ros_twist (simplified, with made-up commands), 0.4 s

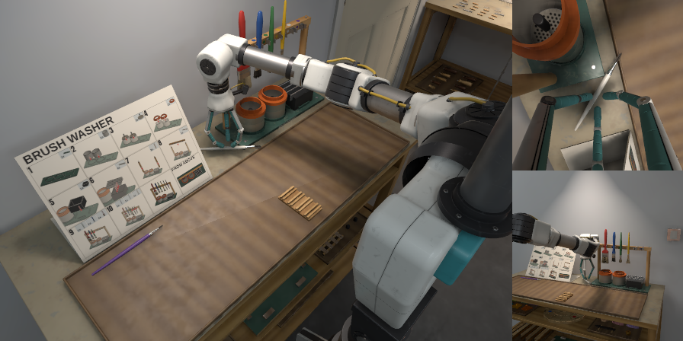R 673 -198 41, -6 -6 -100, -70 72 0, 24, tips 0 -18 199, 16 9 199, -16 9 200. Base. Camera -30 386 851, 49 -50 -72, -70 -71 2

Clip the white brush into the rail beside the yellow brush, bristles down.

twist: {linear: {x: -0.001, y: -0.004, z: -0.023}, angular: {x: 0.00, y: 0.00, z: 0.00}}
gripper: {position: 0.024}
thumb: {thumb_x: 0.000, thumb_y: 0.000, thumb_z: 0.000}
index: {index_x: 0.000, index_y: 0.000, index_z: 0.000}
middle: {middle_x: 0.000, middle_y: 0.000, middle_z: 0.000}
cmd_vel: {linear: {x: 0.000, y: 0.000}, angular: {z: 0.000}}
